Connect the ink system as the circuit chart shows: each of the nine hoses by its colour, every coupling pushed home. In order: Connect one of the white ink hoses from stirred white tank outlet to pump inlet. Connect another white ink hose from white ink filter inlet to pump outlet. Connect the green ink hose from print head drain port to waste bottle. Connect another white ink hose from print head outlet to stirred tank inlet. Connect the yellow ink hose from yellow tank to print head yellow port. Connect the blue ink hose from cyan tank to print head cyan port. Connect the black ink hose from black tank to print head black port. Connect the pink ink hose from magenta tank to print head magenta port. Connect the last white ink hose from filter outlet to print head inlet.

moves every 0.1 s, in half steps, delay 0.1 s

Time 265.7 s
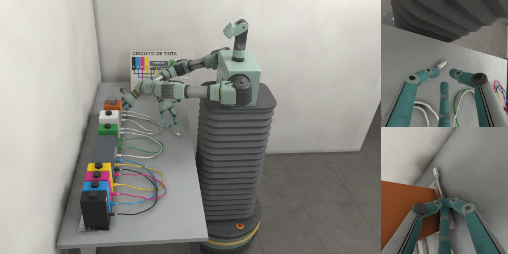C535 R395794712429562466556578527000t500494647i506504647m494504647e497737764 L488782665546577455555436447024t500520647i517490647m483490646e485709631

R508496537502512498500
R508494537502512498500 L504496498
R510494533502512496500
R508490531502512496500
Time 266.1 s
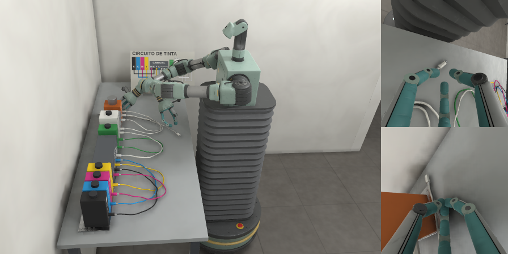C535 R396794720428564473560577523000t500494647i506504647m494504647e499737766 L488782665546577455555436447024t500520647i517490647m483490646e485709631

R511470521502512496500
R515444517502514494500
R533420522503522488500
R550410533503530482500
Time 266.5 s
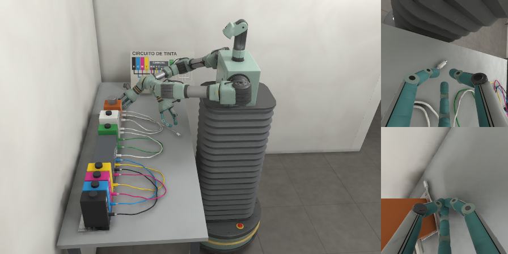C535 R398788724428567479564575519000t500494647i506504647m494504647e500734770 L488782665546577455555436447024t500520647i517490647m483490646e485709631

R562414538503534482500
R558424536505530484500
R541450523503520488500
hold
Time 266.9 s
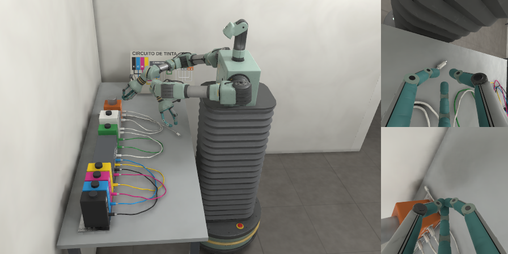C535 R407774731433574493573568508000t500494647i506504647m494504647e503727777 L488782665546577455555436447024t500520647i517490647m483490646e485709631

hold
hold
hold
hold
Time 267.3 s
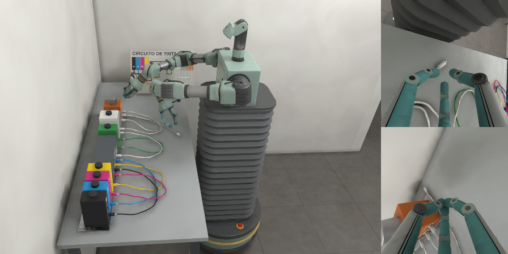C535 R407775731433574493574567507000t500494647i506504647m494504647e503727777 L488782665546577455555436447024t500520647i517490647m483490646e485709631

hold
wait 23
R491508481500490504500
R478520462499478508500
R468534446497466512500
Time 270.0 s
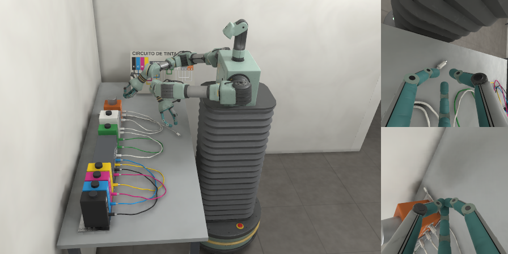C535 R407775729433574491573568509000t500494647i506504647m494504647e502728776 L488782665546577455555436447024t500520647i517490647m483490646e485709631

R462538439497462514500
R462538435495460514500
R460538433495460514500
R462542433495462516500
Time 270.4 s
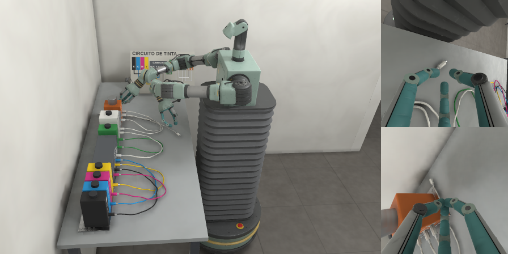C535 R400782719432569475565573523000t500494647i506504647m494504647e499731770 L488782665546577455555436447024t500520647i517490647m483490646e485709631

R464546437495468514500e468526440
R475544450495476512500e474524446
R484536465497486508500e477512458
R495522480e484502475
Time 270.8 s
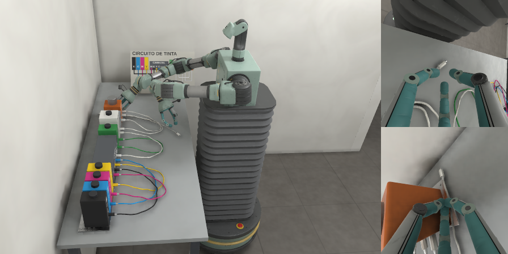C535 R393791709433562460554578532000t500494647i506504647m495504647e494735762 L488782665546577455555436447024t500520647i517490647m483490646e485709631

Rm512492492
hold
hold
R505496488500500500500
